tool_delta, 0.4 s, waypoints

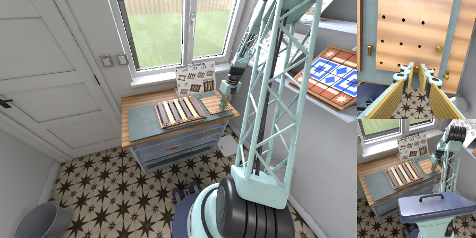R 381 685 770, 0 100 0, 95 0 32, 15. Camera 749, 0 74 68, 100 0 0

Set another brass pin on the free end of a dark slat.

R499499484500500500485
